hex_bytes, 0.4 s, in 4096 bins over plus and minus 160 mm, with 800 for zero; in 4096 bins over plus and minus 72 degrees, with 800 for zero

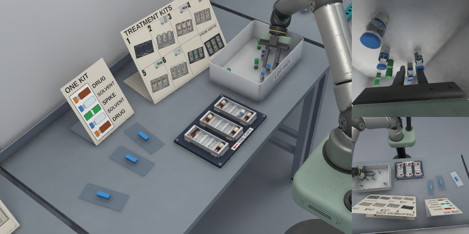R 291 1275 1479, -25 78 -58, 92 0 -40, 28. Camera 1312, -4 72 69, 100 6 0

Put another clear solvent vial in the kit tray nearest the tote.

800800800800800800E71
